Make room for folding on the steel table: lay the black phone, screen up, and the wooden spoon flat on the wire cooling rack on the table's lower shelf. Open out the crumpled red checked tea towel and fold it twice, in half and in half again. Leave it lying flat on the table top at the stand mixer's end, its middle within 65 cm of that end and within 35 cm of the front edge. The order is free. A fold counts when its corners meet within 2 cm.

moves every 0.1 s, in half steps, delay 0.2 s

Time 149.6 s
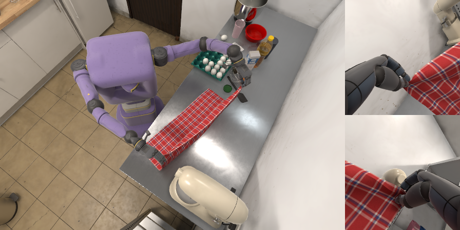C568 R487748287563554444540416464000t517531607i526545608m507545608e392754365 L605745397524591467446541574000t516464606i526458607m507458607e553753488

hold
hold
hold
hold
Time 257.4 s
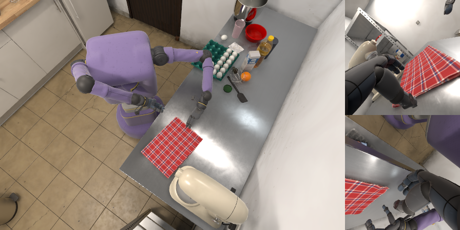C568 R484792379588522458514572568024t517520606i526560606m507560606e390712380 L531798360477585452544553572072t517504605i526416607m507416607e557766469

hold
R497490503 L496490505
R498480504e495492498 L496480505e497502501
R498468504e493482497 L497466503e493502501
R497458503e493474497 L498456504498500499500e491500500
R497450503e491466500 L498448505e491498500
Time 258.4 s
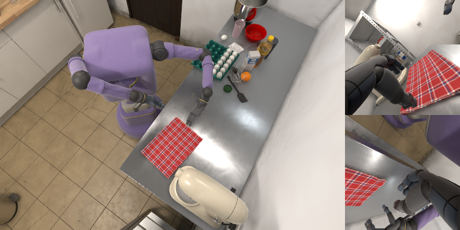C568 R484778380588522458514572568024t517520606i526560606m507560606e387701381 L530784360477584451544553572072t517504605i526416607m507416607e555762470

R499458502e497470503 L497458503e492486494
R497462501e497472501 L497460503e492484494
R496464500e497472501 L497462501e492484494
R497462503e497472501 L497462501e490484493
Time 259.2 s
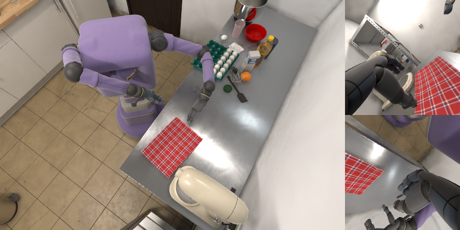C568 R484761380588521458514573567024t517520606i526560606m507560606e385686383 L530767360477584451544553572072t517504605i526416607m507416607e551754469

R499458502e499466502 L497456501500500500500e491478491
R497458501e499466502 L497458501e489478491
R497460503502500501500e500468500 L497460501e487480490
R497468501e501474498 L497466501e486482492
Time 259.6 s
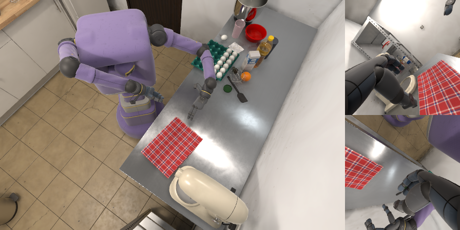C568 R484752380588521458514573567024t517520606i526560606m507560606e385678383 L531758360477584452544553572072t517504605i526416607m507416607e549749468

R497478501e502484496 L497478503e488492492
L497492503e491504491
hold
hold
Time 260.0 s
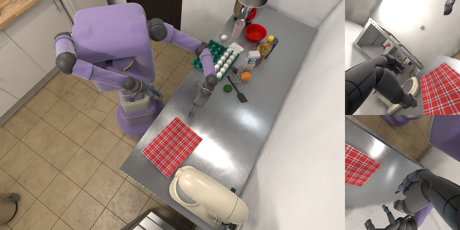C568 R484747380588522458514572568024t517520606i526560606m507560606e384674383 L531753360477584452544553572072t517504605i526416607m507416607e547747467

hold
R497496503
hold
hold
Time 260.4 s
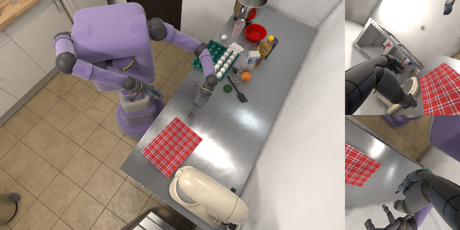C568 R484747379588522458514572568024t517520606i526560606m507560606e384674383 L531753360477584452544553572072t517504605i526416607m507416607e547747467

hold
hold
hold
hold
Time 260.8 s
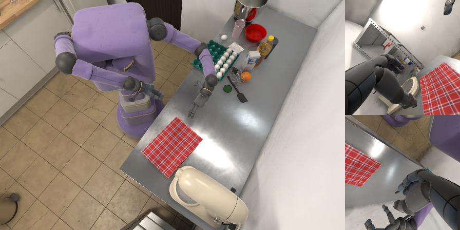C568 R484747379588522458514572568024t517520606i526560606m507560606e384674383 L531753360477584452544553572072t517504605i526416607m507416607e547747467

hold
hold
hold
hold
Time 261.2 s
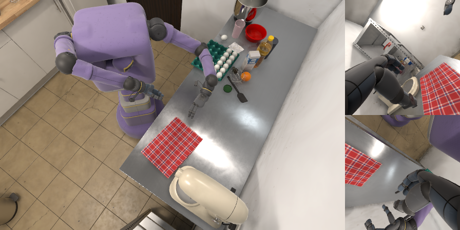C568 R484747379588522458514572568024t517520606i526560606m507560606e384674383 L531753360477584452544553572072t517504605i526416607m507416607e547747467

done
